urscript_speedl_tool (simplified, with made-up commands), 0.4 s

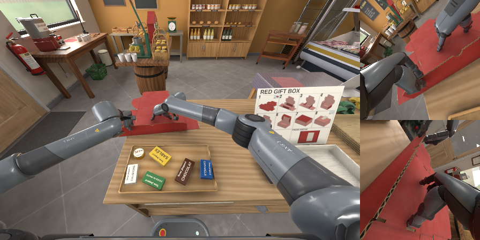R -121 542 551, -1 93 35, -100 -2 3, 72, tips 17 -13 121, 29 107 123, 6 44 75, -13 40 67. L -270 495 434, 0 100 -2, 12 -2 -99, 0, tips 17 -32 122, 23 -46 123, 6 -47 123, -13 -52 119. Base. Head 0 46. Camera 1378, 0 72 70, 100 0 0

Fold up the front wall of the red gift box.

right: speedl(in_tool([0.000, 0.000, 0.000, 0.00, 0.00, 0.00]), a=5)
right: rq_move(103)
right: set_thumb([0.000, 0.000, 0.000])
right: set_index([0.000, 0.000, 0.000])
right: set_middle([0.000, 0.000, 0.000])
right: set_ring([0.000, 0.000, 0.000])
left: speedl(in_tool([0.000, -0.025, 0.008, -0.34, 0.00, -0.01]), a=5)
left: rq_move(255)
left: set_thumb([0.000, 0.000, 0.000])
left: set_index([0.000, 0.003, -0.002])
left: set_middle([0.000, -0.002, 0.002])
left: set_ring([0.000, 0.000, 0.000])
set_base([0.000, 0.000, 0.000])
set_head([0.00, 0.00])
